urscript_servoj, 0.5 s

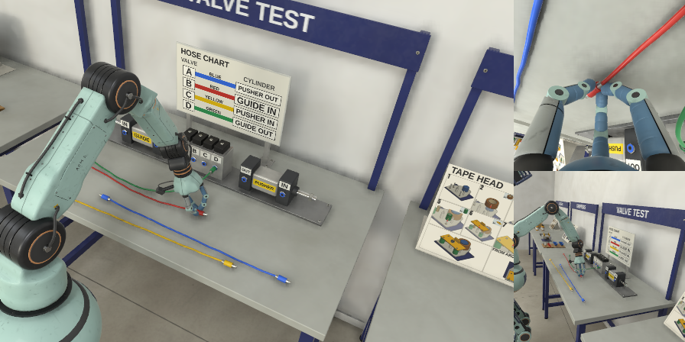R joints 4 36 106 -35 30 12, 499 -110 28, 10 -30 -95, 97 25 2, 8, tips 0 -15 148, 6 8 146, -7 8 147. Torso joints 291. Base. Camera -435 -690 1032, 74 30 -60, 45 -89 11
servoj([0.0695, 0.6202, 1.8421, -0.6142, 0.5205, 0.2131])
rq_move(241)
set_thumb([0.000, -0.015, 0.148])
set_index([0.006, 0.008, 0.146])
set_middle([-0.007, 0.008, 0.147])
set_torso([0.291])
set_base([0.000, 0.000, 0.0000])

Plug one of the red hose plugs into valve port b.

servoj([0.0498, 0.5227, 1.8545, -0.5464, 0.5574, 0.0328])
rq_move(242)
set_thumb([0.000, 0.011, 0.132])
set_index([-0.002, -0.011, 0.136])
set_middle([0.003, -0.011, 0.137])
